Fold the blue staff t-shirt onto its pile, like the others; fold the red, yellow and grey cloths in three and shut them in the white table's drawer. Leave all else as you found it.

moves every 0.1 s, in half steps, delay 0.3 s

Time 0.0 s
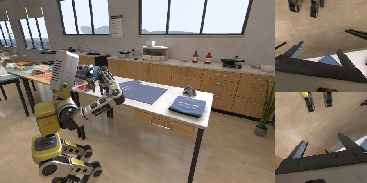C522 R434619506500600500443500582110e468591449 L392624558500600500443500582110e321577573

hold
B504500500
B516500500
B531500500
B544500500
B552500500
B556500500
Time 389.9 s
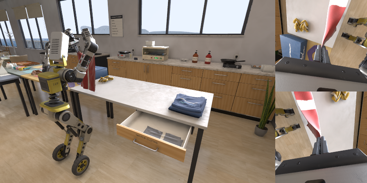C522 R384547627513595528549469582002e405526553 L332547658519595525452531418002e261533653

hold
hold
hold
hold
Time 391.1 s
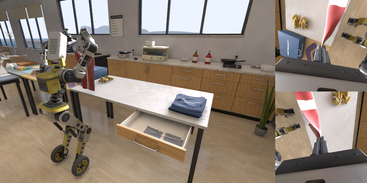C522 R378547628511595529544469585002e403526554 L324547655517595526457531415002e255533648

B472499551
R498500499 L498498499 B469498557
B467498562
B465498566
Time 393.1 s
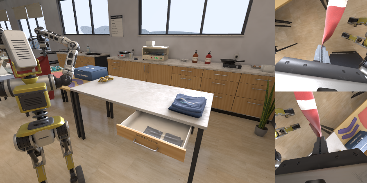C522 R287547574480595524446469579002e364526562 L238547540485595527555531422002e210533478

B467498562
B469499557
B472499552
R502500501 L501500503 B475499547
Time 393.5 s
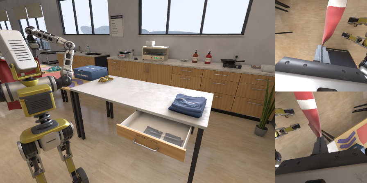C522 R279547554475595519431469565002e357526558 L238547509479595523570531436002e225533443

B478499542
B480499536
B484499530
B487500523
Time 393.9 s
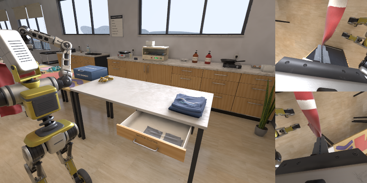C522 R276547538473595515422469554002e352526554 L242547488476595520579531448002e240533419

B491500517
R501500503 L499500502 B495500510
R501500503 L499500502500502500500 B498500504
B495500500
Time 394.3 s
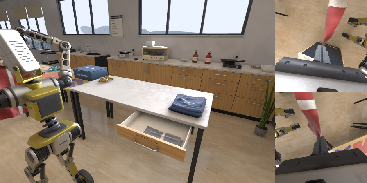C522 R275547529472595512417469547002e349526552 L246547476474595518584531455002e251533407

B488500500
B479500500
B471500500
B463500500
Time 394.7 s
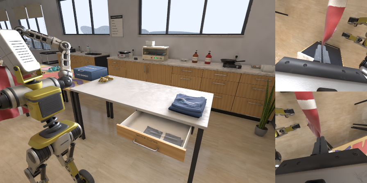C522 R276547528472595512417469546002e350526551 L247547475475595517584531455002e254533404

B456500501
B450500501
B445500500
B440500500
